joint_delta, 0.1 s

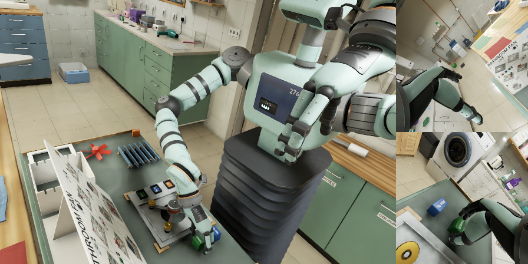R joints 60 23 -71 82 89 -56 -7, 422 71 888, 0 0 -100, 8 100 0, 46, tips 13 11 104, 18 69 105, 4 70 105. L joints 106 75 -62 90 124 -109 76, 511 268 1368, 0 0 -100, -100 0 0, 81, tips 13 10 103, 18 -89 104, 3 -90 105. Torso joints 336. Base. Camera 797 367 1512, -62 -60 -51, -75 65 14

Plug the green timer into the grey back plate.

R500500500500499500501494t500504500i500495500m500495500 B500500500
